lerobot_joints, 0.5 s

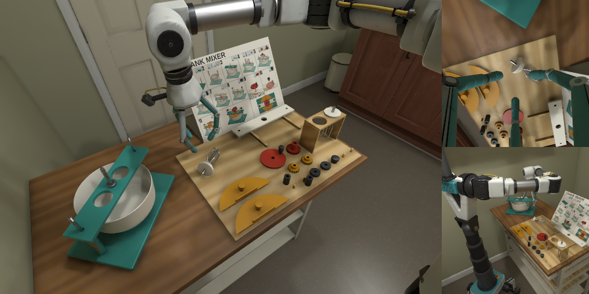R joints 81 52 -85 96 -99 94 -60, 508 -256 178, -3 -11 -99, 24 -97 10, 52, tips 0 -31 200, 29 17 199, -29 17 199. Torso joints 492. Base. Camera 216 132 616, 35 -62 -70, -89 -45 -5
{"j1.pos": 81.2, "j2.pos": 52.4, "j3.pos": -84.6, "j4.pos": 95.9, "j5.pos": -99.3, "j6.pos": 94.3, "j7.pos": -60.4, "grip.pos": 30, "thumb_x.pos": 0.0, "thumb_y.pos": -31.1, "thumb_z.pos": 199.6, "index_x.pos": 29.0, "index_y.pos": 16.8, "index_z.pos": 199.4, "middle_x.pos": -28.8, "middle_y.pos": 16.6, "middle_z.pos": 199.3, "t1.pos": 491.9, "forward.pos": 0.0, "left.pos": 0.0, "turn_left.pos": 0.0}

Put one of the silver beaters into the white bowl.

{"j1.pos": 87.7, "j2.pos": 38.6, "j3.pos": -96.6, "j4.pos": 91.2, "j5.pos": -104.0, "j6.pos": 105.1, "j7.pos": -66.4, "grip.pos": 14, "thumb_x.pos": 0.0, "thumb_y.pos": -17.0, "thumb_z.pos": 199.6, "index_x.pos": 16.0, "index_y.pos": 9.0, "index_z.pos": 199.3, "middle_x.pos": -15.8, "middle_y.pos": 9.3, "middle_z.pos": 199.3, "t1.pos": 493.0, "forward.pos": 0.1, "left.pos": -0.1, "turn_left.pos": 0.0}
